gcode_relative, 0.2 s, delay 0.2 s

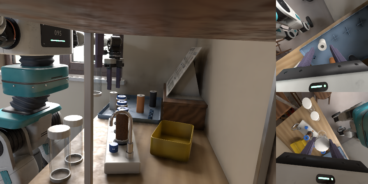R 376 -122 315, 0 0 -100, -82 57 0, 58. L 292 316 143, 0 -1 -100, 30 95 -1, 70. Base. Camera 707 -806 381, -23 95 -21, 97 24 5

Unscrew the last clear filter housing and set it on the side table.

T1 G91 G1 X-4.4 Y-11.1 Z-9.3 A-0.3 B0.1 C-5.7 S47.8
